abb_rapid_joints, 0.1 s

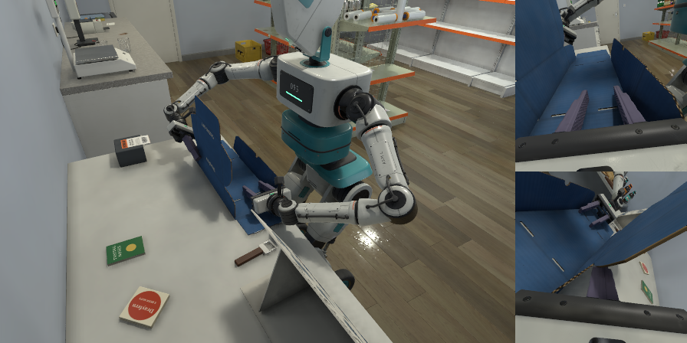R joints 73 57 -94 77 -21 67 -147, 476 -167 854, -7 93 -37, 71 30 63, 0. L joints 38 61 -74 110 144 -37 79, 340 47 797, -1 -96 -28, -100 1 0, 54. Torso joints 288. Base. Camera 748 871 1522, -38 -72 -58, -88 47 -1
T_ROB_R: MoveAbsJ [72.5,57.0,-94.2,77.2,-20.9,67.2,-146.7], vmax, fine, tool0;
T_ROB_R: g_MoveTo 0.0;
T_ROB_L: MoveAbsJ [37.6,60.7,-74.0,109.7,144.1,-37.2,78.9], vmax, fine, tool0;
T_ROB_L: g_MoveTo 54.0;
Set_torso [287.9];
Set_base [0.0,0.0,0.0];

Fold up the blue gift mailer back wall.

T_ROB_R: MoveAbsJ [72.1,58.2,-93.6,79.1,-21.6,66.5,-148.8], vmax, fine, tool0;
T_ROB_L: MoveAbsJ [38.4,60.7,-75.8,109.4,141.5,-36.0,80.6], vmax, fine, tool0;
Set_torso [286.9];
Set_base [-0.1,0.1,0.0];
